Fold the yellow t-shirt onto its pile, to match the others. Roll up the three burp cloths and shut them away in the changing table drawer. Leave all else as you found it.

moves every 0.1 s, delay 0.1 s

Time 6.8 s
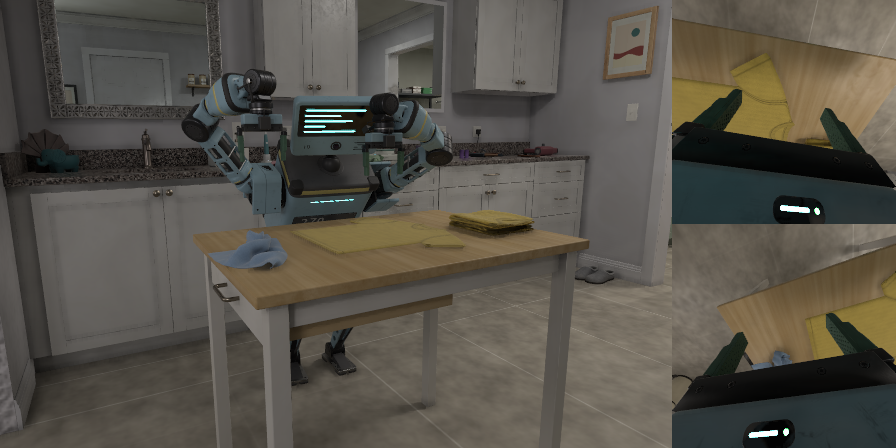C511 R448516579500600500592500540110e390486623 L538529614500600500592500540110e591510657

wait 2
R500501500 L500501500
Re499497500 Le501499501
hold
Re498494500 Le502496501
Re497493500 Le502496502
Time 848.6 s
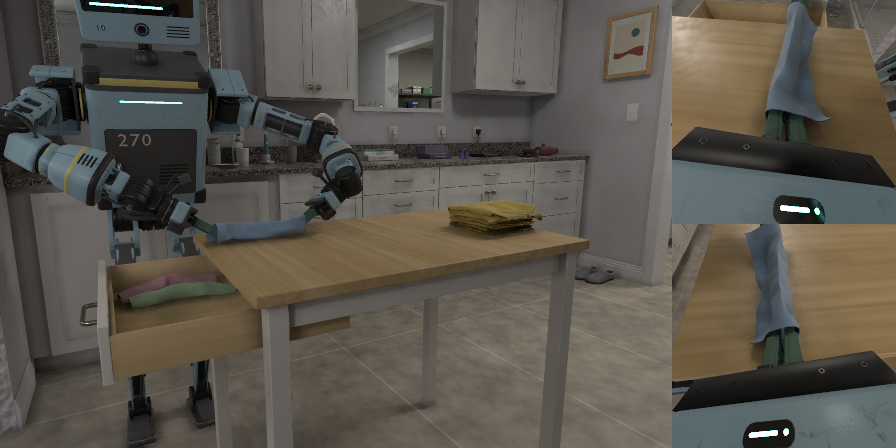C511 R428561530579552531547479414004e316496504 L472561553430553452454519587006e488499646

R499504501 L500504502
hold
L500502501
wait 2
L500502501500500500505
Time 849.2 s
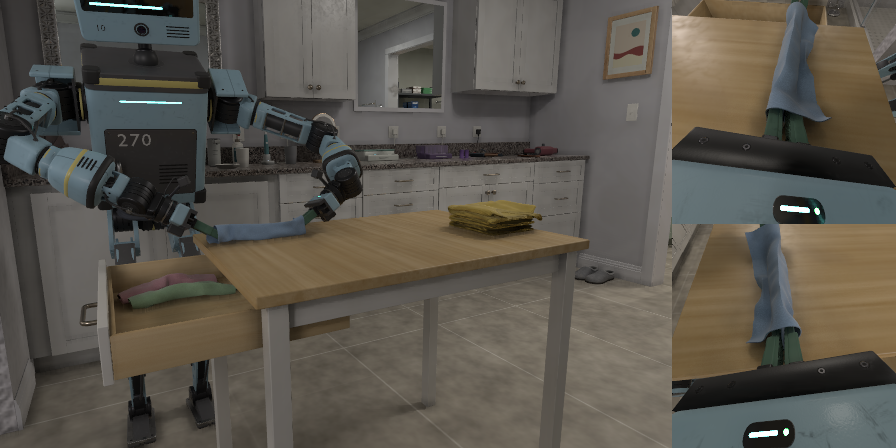C511 R428561530580551531547478414004e316498504 L471561554430553451454519587006e487499647

L499502502500500500508
hold
L500500501
L501500501
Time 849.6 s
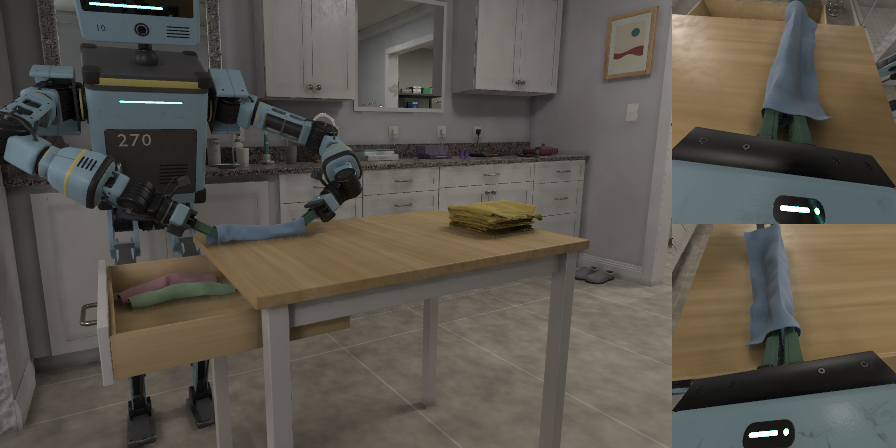C511 R427561530580551531547478414004e315498504 L471562554430553451454520587014e487499647

L502500502501500500500
L503500502
L504500502501500501500
L505499502502500501500
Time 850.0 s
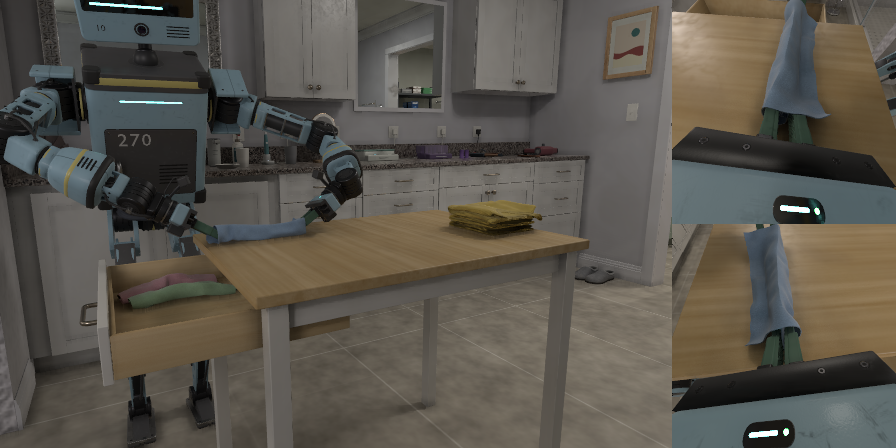C511 R427561530580551531547478414004e315498504 L472562555430553452454518587014e487499647

L506499502502500500500
L507500503502499499500
L506500503502499499500
L506499503502500499500
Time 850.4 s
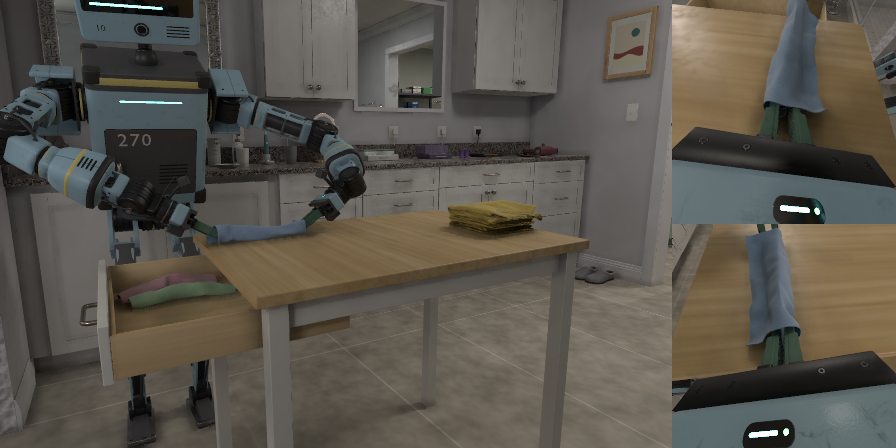C511 R427561530580551531547478414004e315498504 L475561556431555453453516587014e488498647

L507499503502500499500
L507498503503500499500
L506498503503500499500
L506498503503500499500
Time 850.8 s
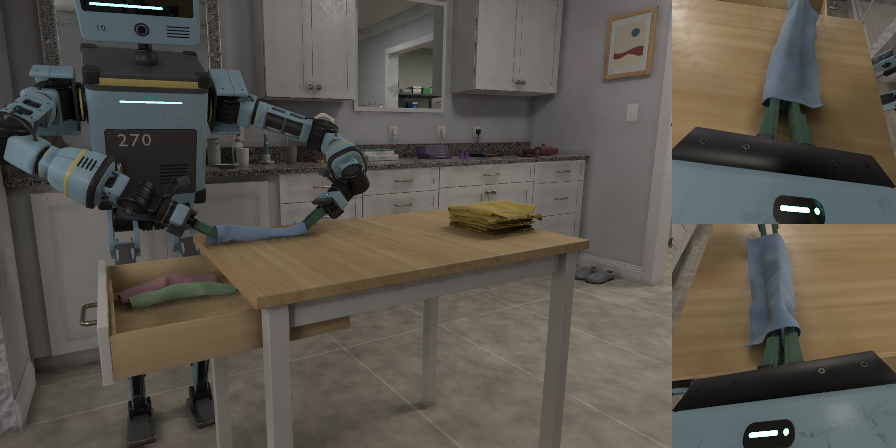C511 R427561530580551531547478414004e315498504 L478561558432558455453513588014e488497647

L506498503503499499500
L506496503503499498500e503492500
L506495502504500497500
L505495502504500497500
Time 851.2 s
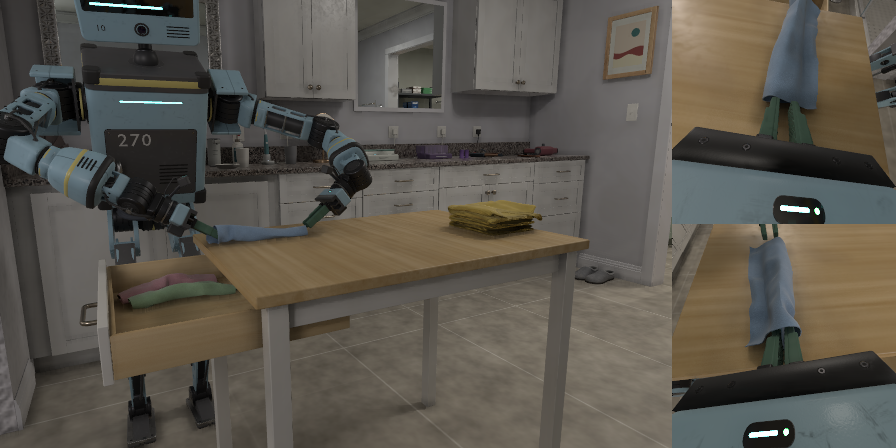C511 R427561530580551531547478414004e315498504 L481559559434562458453509588014e489494647

L503495502504500498507
L502493501504499497500
L500493500505499495507
L499492500505500494500
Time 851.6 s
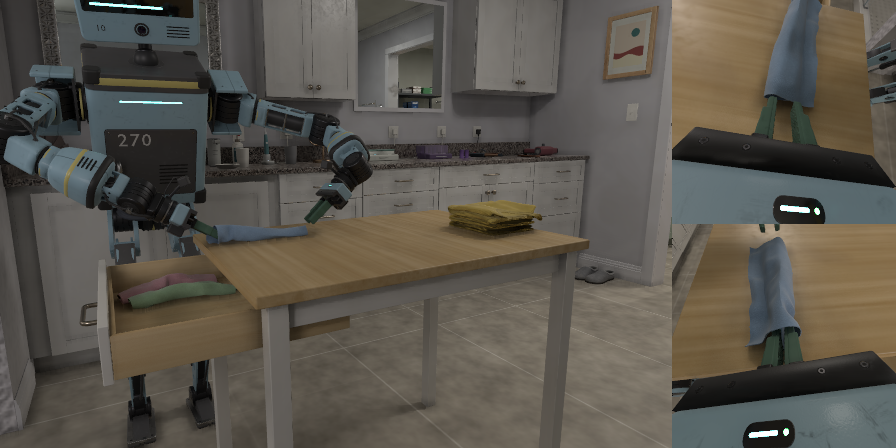C511 R427561530580551531547478414004e315498504 L481556560438568461453506588027e490491648

L498491499505500494506
L498491499506500494500
L497490499506500493507
L497491499505500493500
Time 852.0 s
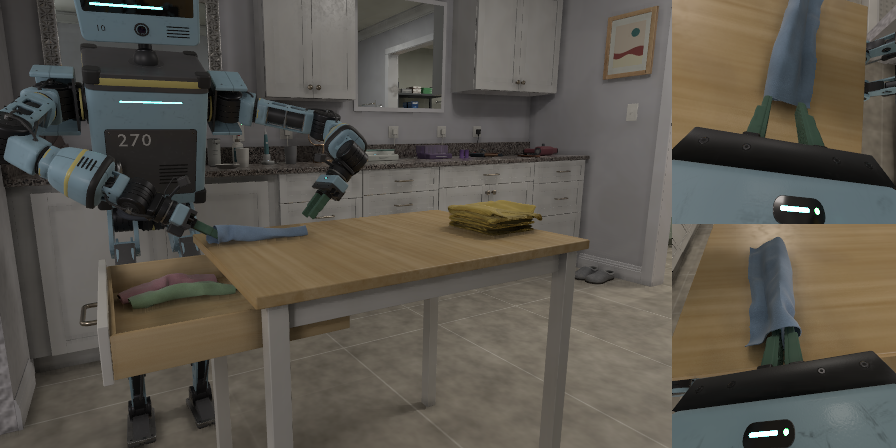C511 R427561530580551531547478414004e315498504 L480552559445577468453504588040e491488648

L496492498505499493506
L495494498506500493500
L493494497506500493506
L490495494505500492500
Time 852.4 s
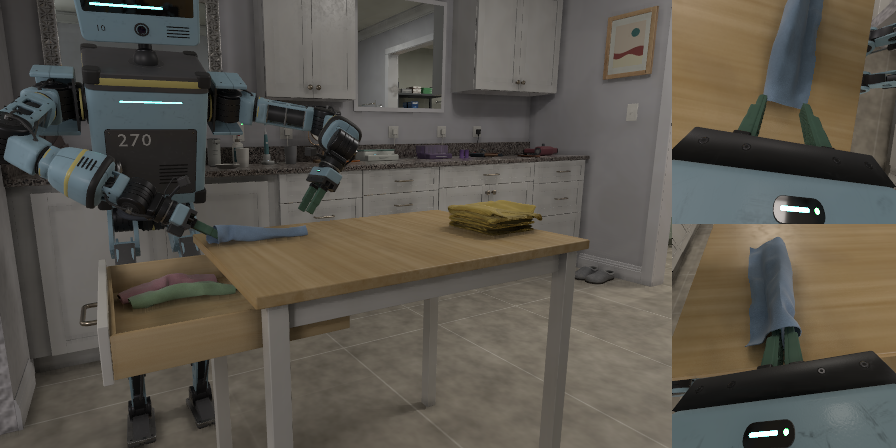C511 R427561530580551531547478414004e315498504 L478549558453585474453501588052e491486647

L487495493505500492506
L484496492505500492500
L483496491505500492506
L483497491505500492500
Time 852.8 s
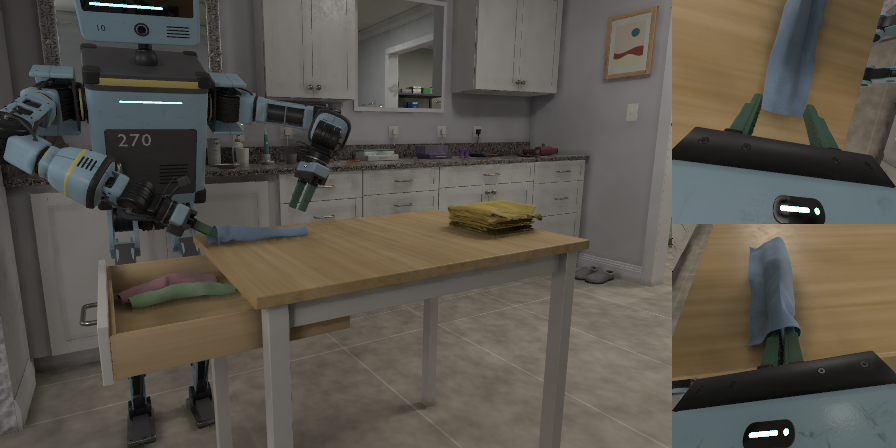C511 R427561530580551531547478414004e315498504 L472548555464591481453500588064e491485642

L483497491505500492506e500496481
L483498491505500493500e500496480
L484499492505500493500
L484501493504500493500
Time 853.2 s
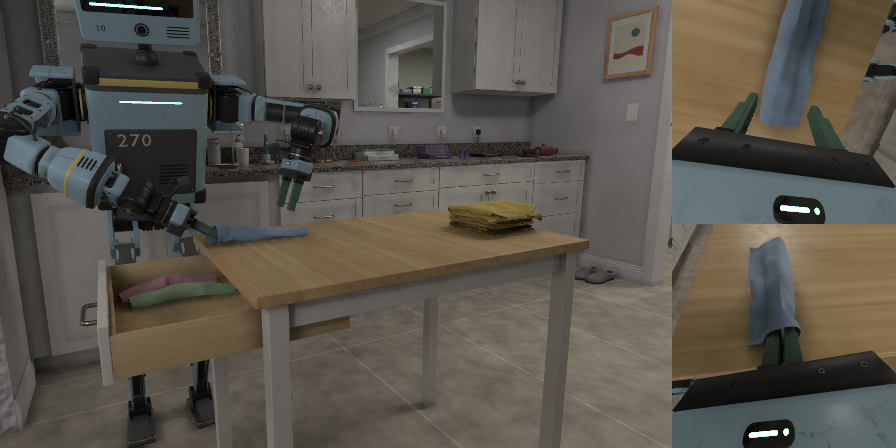C511 R427561530580551531547478414004e316498504 L464547551475596488453499588070e491484633

L484503492504500493505
L483506492504501493500
L483507492504501493500
L484507493503500493500
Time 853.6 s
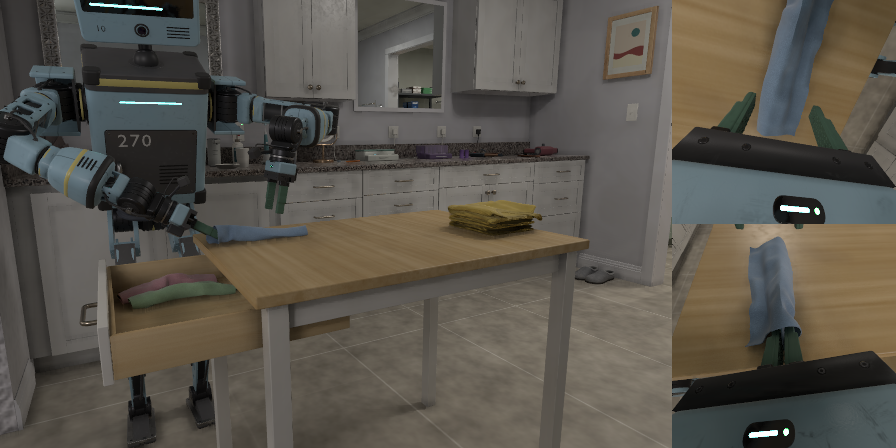C511 R427561530580551531547478414004e316498504 L457549548485599494453498588075e490485624

L486507493503500494505
L489506494503500495500
L491505496502500496500
L495503498
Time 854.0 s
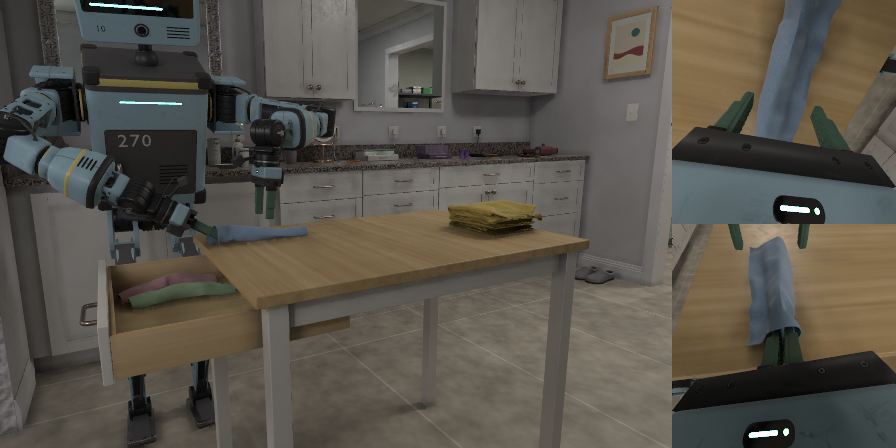C511 R427561530580551531547478414004e316498504 L452551545493600498453499588080e487486616

hold
hold
L504501501500500500497
L507503502500500501496
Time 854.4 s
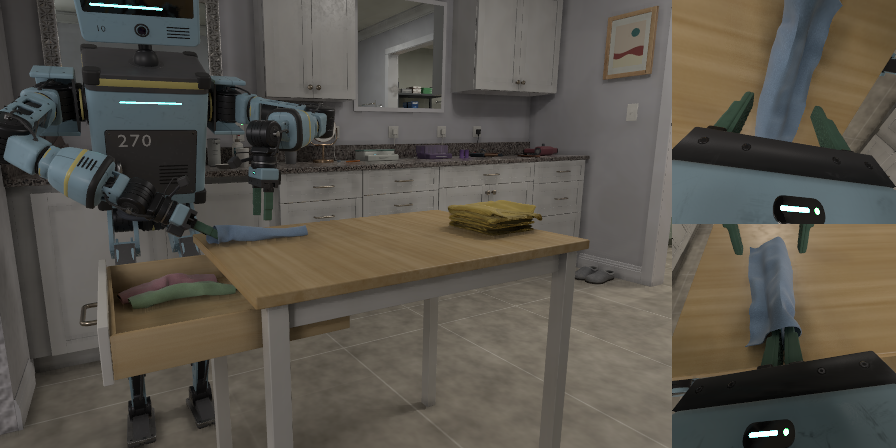C511 R427561530580551531547478414004e316498504 L452552545494600498453499588077e487486616

L510504502500500501497
L512504502499500501500
L512505502499500501497
L512506503
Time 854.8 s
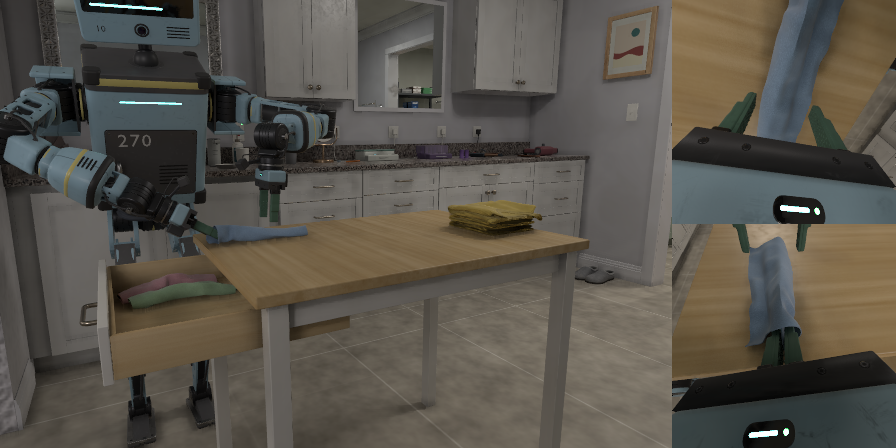C511 R427561530580551531547478414004e316498504 L457554546492600497453499588071e488487619

L511506503500500501497e502498506
L509507502499500501500
L507508502499500501500
L506509503499500502497
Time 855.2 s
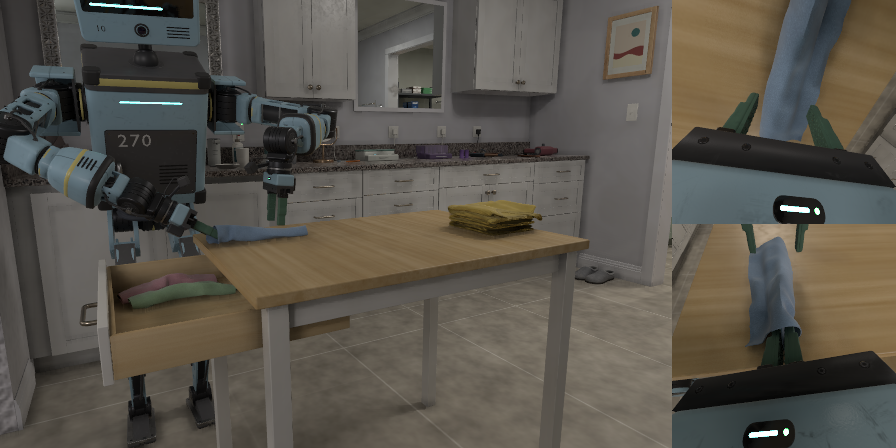C511 R427561530580551531547478414004e316498504 L461557547491600496453499588068e489487622

L505510502
L504511501499500501500
L503511501500500501500
L502509501500500501500
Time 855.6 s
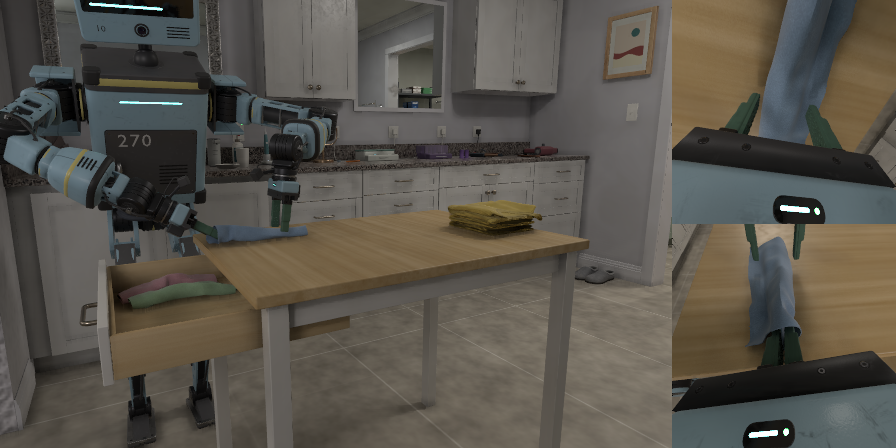C511 R427561530580551531547478414004e316498504 L463562548488599496453498588065e489489623

L501508501
L501507501500500500503
L500505500
L500503500500500500497
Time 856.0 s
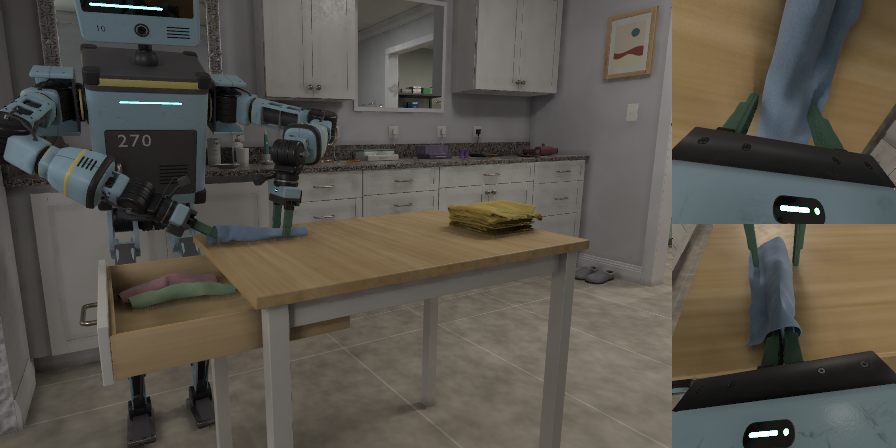C511 R427561530580551531547478414004e316498504 L463564548488599496453498588068e489490623

L500502500
hold
hold
L500500500500500500497
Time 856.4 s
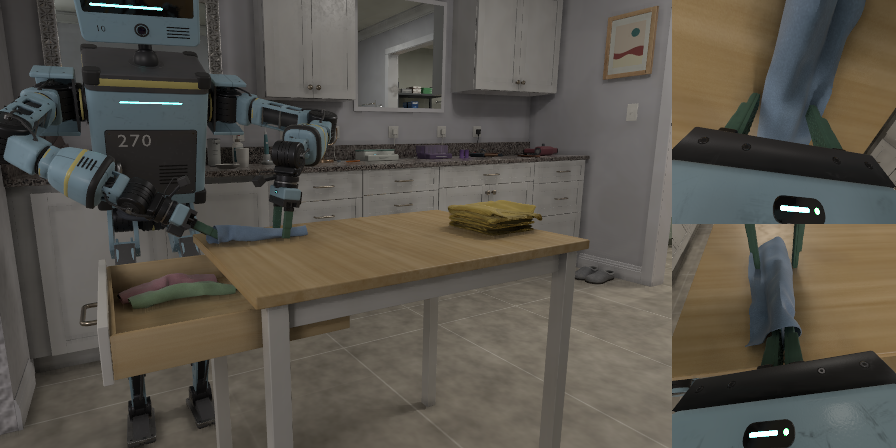C511 R427561530580551531547478414004e316498504 L463565548488599495453498588065e488491623

hold
L500500500500500500497
hold
L500500500500500500497
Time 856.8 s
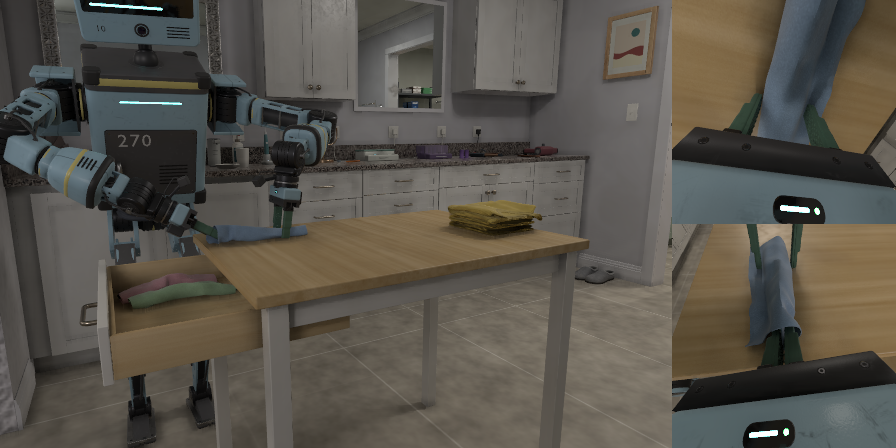C511 R427561530580551531547478414004e316498504 L463565548488599495453498588059e488491623

hold
L500500500500500500497
hold
L500500500500500500497
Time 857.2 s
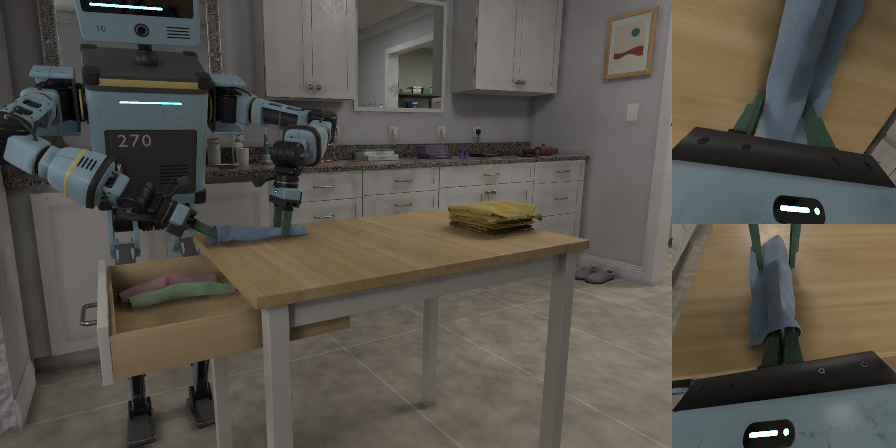C511 R427561530580551531547478414004e316498504 L463565548488599495453498588053e488491623

hold
L500500500500500500497
hold
L500500500500500500497
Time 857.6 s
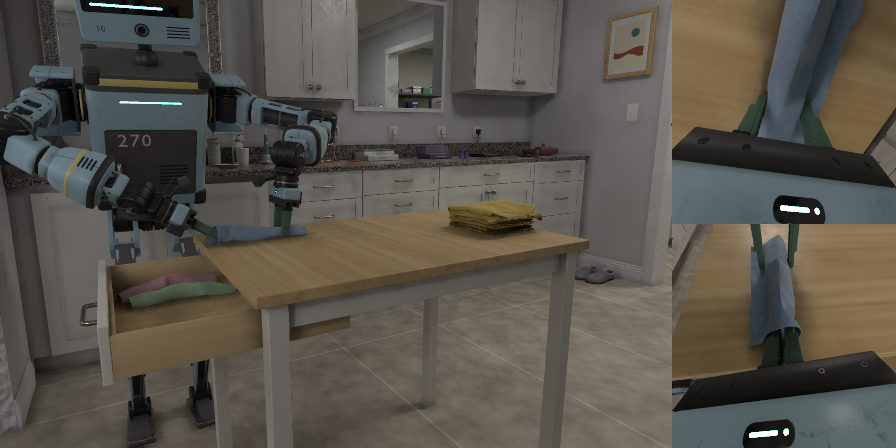C511 R427561530580551531547478414004e316498504 L463565548488599495453498588047e488491623

hold
L500500500500500500497
hold
hold
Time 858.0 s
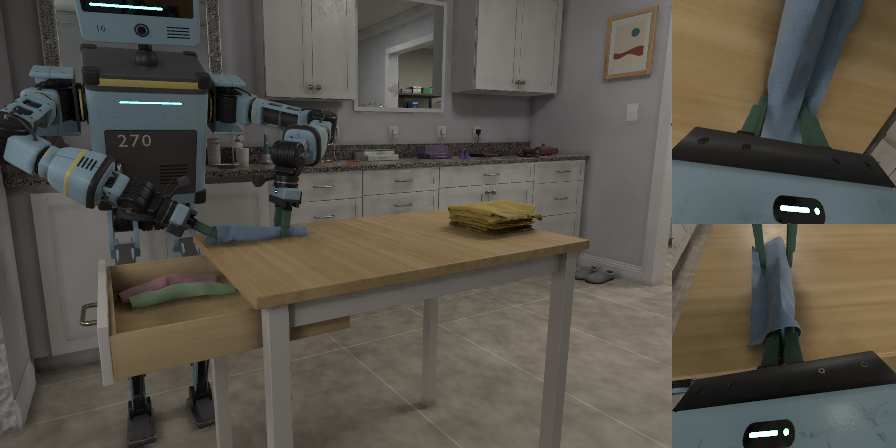C511 R427561530580551531547478414004e316498504 L463565548488599495453498588042e488491623

hold
L500500499500500500497
L500500499500500500496
L500500500500500500497
hold
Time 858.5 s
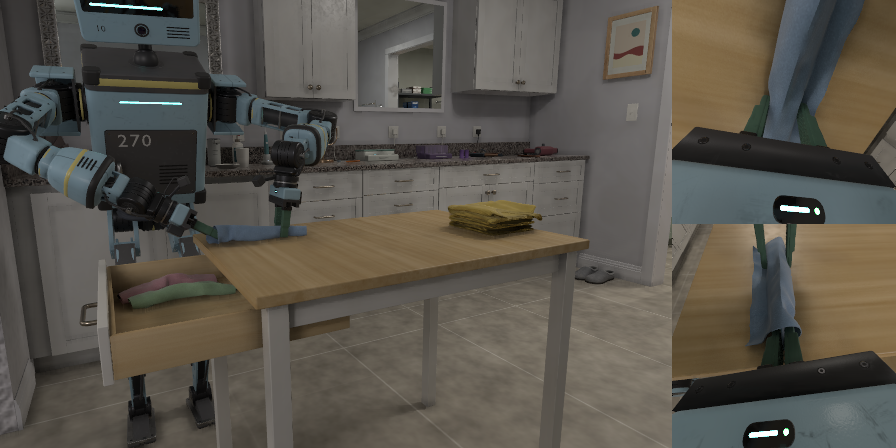C511 R427561530580551531547478414004e316498504 L463565548488599495453498588036e488491623

L500500500500500500497
hold
hold
hold
L500500500500500500497
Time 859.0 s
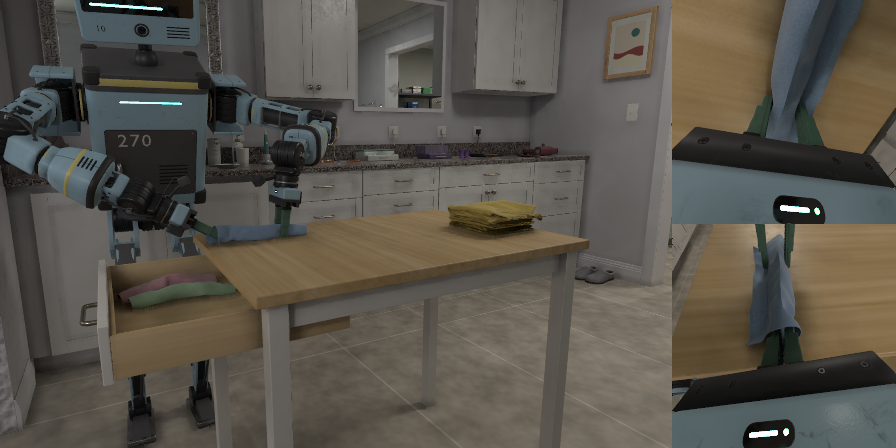C511 R427561530580551531547478414004e316498504 L463565548488599495453498588033e488491623

L500500500500500500496
L500500500500500500497
hold
L500501500500500500497
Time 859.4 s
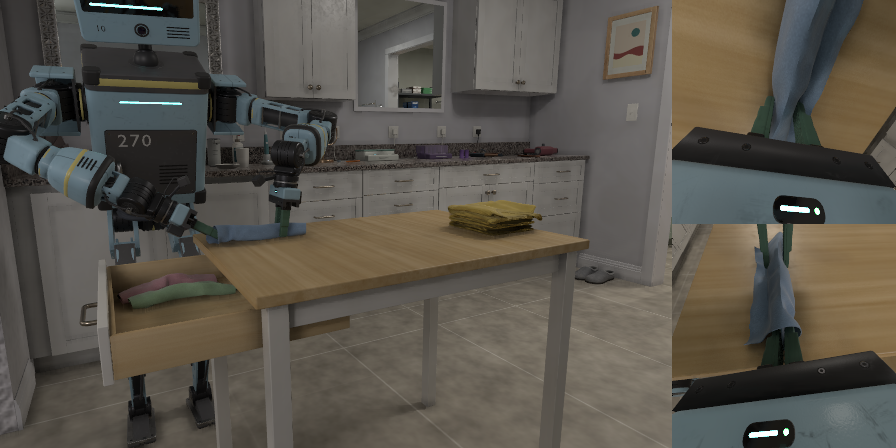C511 R427561530580551531547478414004e316498504 L463565548488599495453498588027e488491623

hold
L500500500500500500497
hold
L501500500500500500497
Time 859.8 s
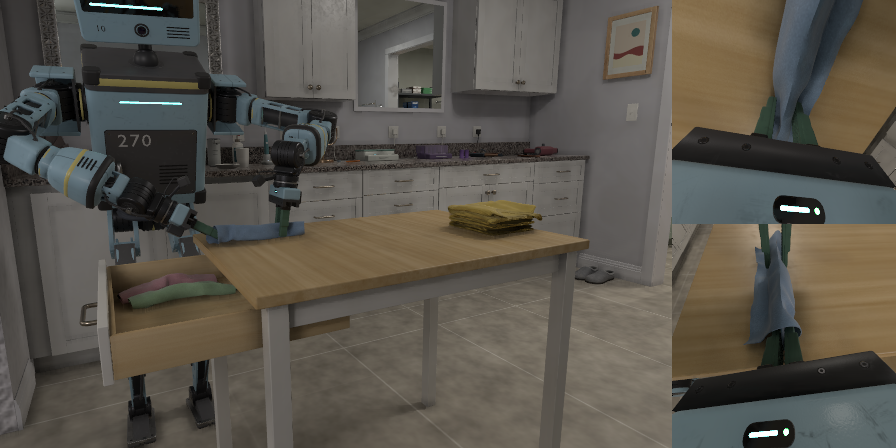C511 R427561530580551531547478414004e316498504 L463565548488599495453498588022e488491623

hold
L500501500500500501497
hold
hold
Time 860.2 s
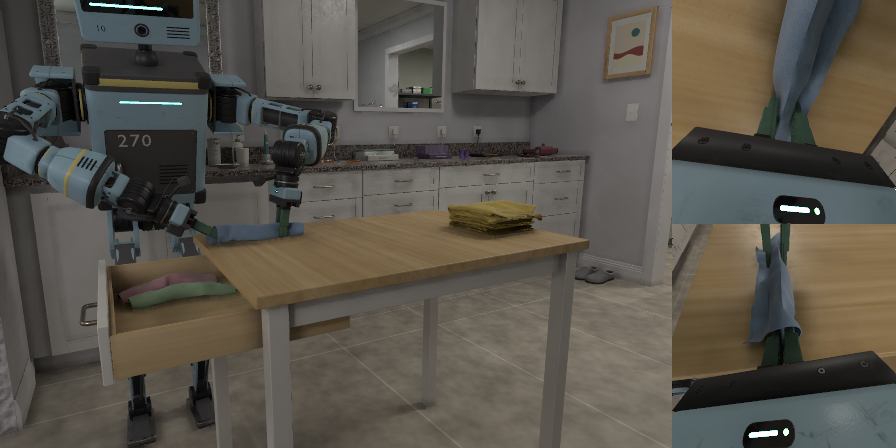C511 R427561530580551531547478414004e316498504 L463565548487599495453498588016e488491623

hold
L500501500500500500497
L500501500500500500508
L500501500500500500508
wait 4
R500501501503500502500 L499500500502500501500
R500500501506500504500 L498500499503500502500
R500500500507500504500 L498500499504500503508
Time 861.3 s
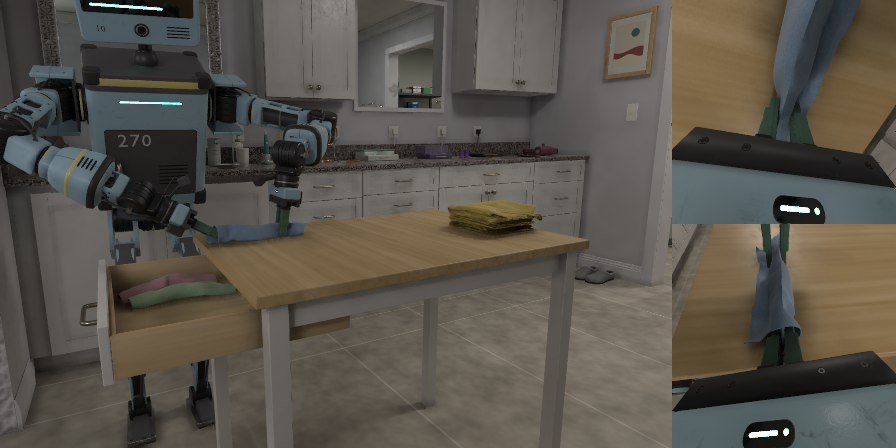C511 R427561530579552532547482414004e316498504 L463564548486599497453496588015e488491622

R500500500508500504500 L499499500505500504500
R500500500510500505500 L499499501506500504500
R500500500511500506500 L499498501507500505508
R500499501512500507500 L499498501507499506500
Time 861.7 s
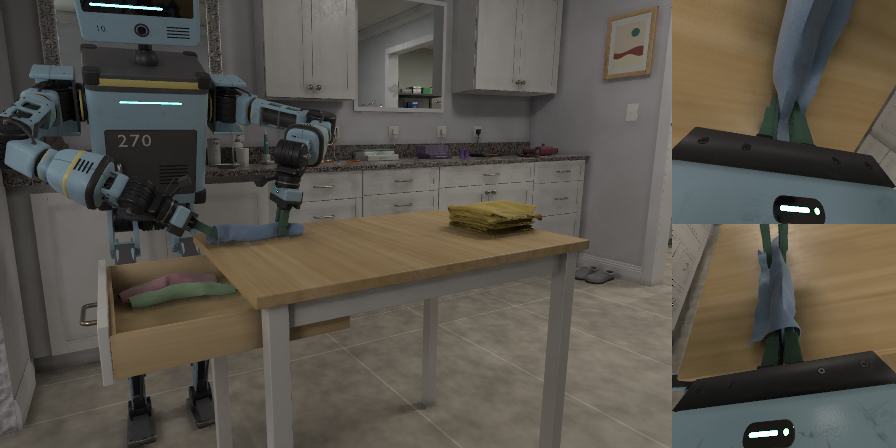C511 R427561530575553540548499412004e315502505 L462564549479598506454485587014e487491619

R501499500513500507500 L500498501508499506500
R501500500514500508500 L499499501509500506500
R500499500515500508500e509503504 L499498501510500506500e494499484
R500498500516500508500 L499498501510499507500
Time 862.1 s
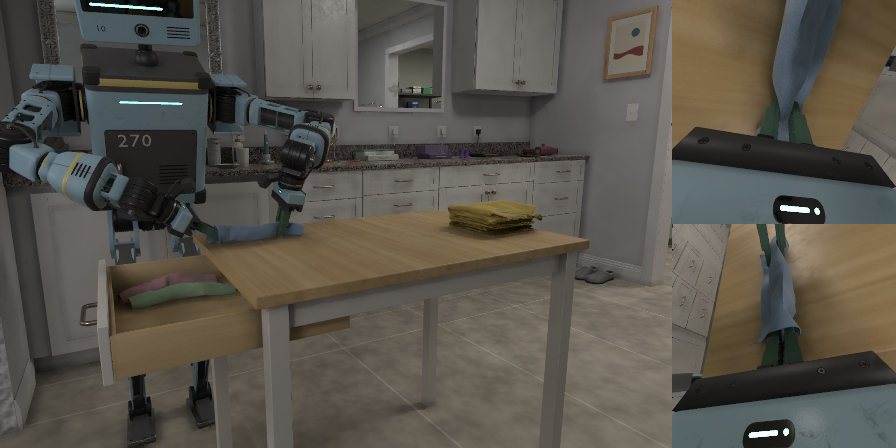C511 R427561530569552550547520414004e318503507 L462563549471594517455471584014e485492613

R500499500516500508500 L499498501510499507500
R500500501516500508500e509512508 L499499502510499507500
R500498501516500508500e509514509 L499498501510499507500
R499499500516500509500e511513510 L499499501510499507500
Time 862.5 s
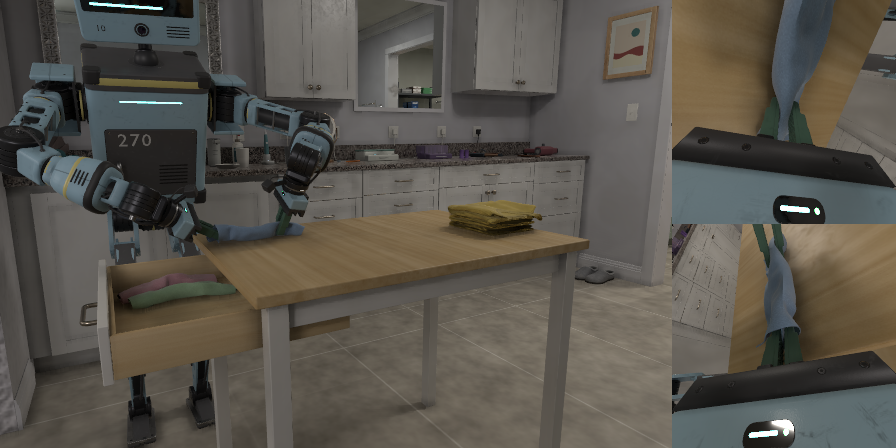C511 R427560530563547562542546422004e322508510 L461562549461587530457454578013e482493607

R500499500516500509500e513512511 L499499501510499507500
R500500500516500508500e514512512 L499499501510499507500
R500500500515500508500e515511512 L499500501509499506500
R501500500514500508500e516510513 L499500501509499506500
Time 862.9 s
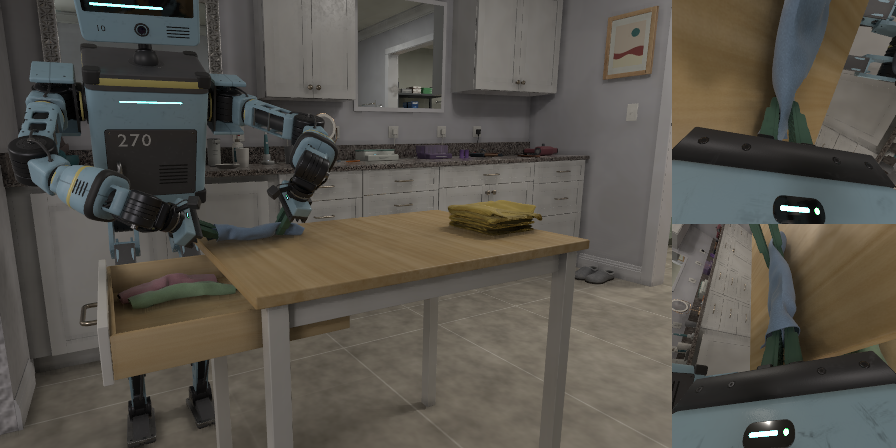C511 R427560530557539572535568436004e328513515 L461562550451577541462439569013e477496599

R501501500514500507500 L499499501509499506500
R500501500513500506500 L499500501508499505500
R500500500511500506500 L499500500507500504500
R500500501509500505500 L500501500506500504500
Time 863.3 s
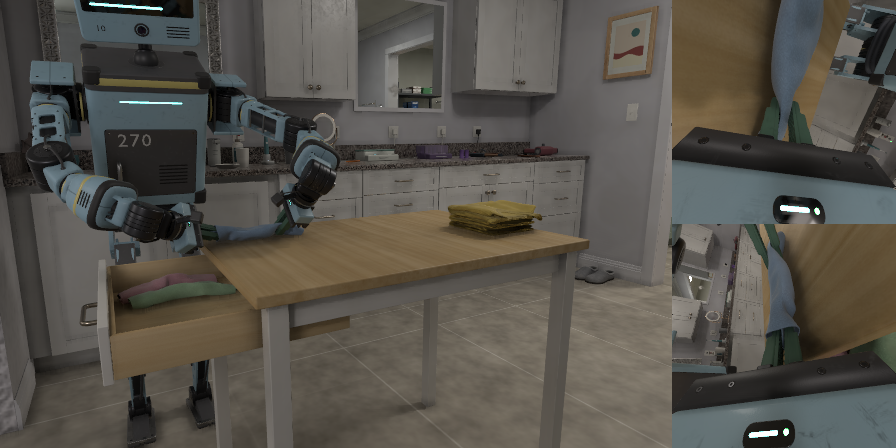C511 R427560530554529579527583451004e335515520 L461562550444567549467427560013e471499592

R500501501508500505500 L499500500506499503500
R500501500508500504500 L499501501505499503500
R501500500507500503500 L500500501504500503500
R500500500504500502500
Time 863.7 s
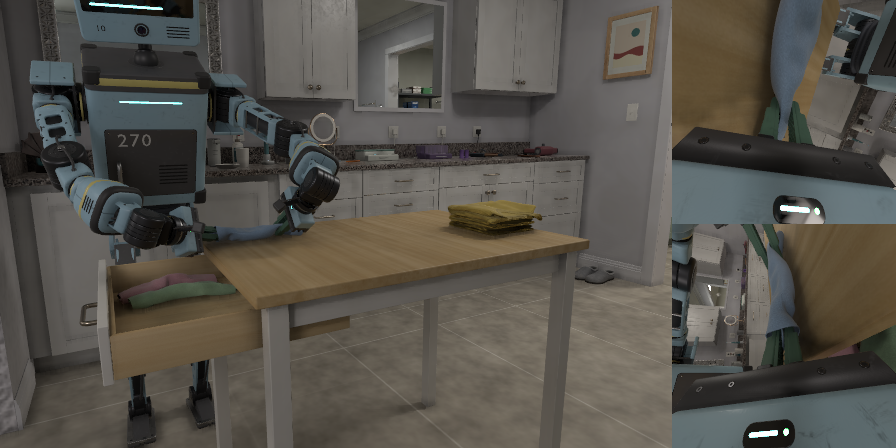C511 R427560530552523582521590462004e342515524 L460562550440559554471421554013e465501587

R500500500
L500500500
hold
hold
